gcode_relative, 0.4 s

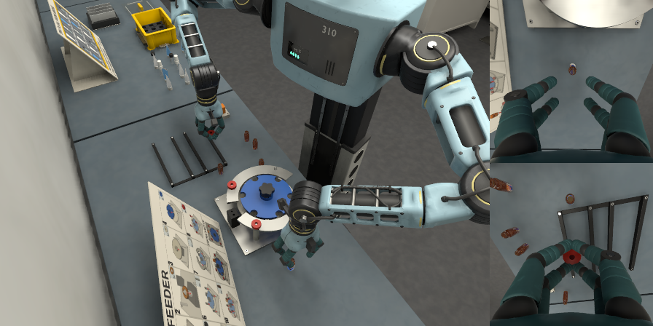R 253 -262 970, 0 0 -100, 89 -46 0, 0, tips 19 -4 131, 19 7 130, -19 7 131, -19 -4 130. L 390 208 964, 0 0 -100, -95 31 0, 40, tips 19 28 131, 19 -29 131, -19 -28 131, -19 28 131. Base. Camera 742 396 1753, -46 -47 -76, -70 71 -2

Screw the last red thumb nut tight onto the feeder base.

T1 G91 G1 X-4.4 Y36.9 Z0.6 A-0.1 B0.1 C14.9 S0.0
T2 G91 G1 X0.1 Y0.3 Z-0.1 A0.0 B0.0 C0.0 S40.3
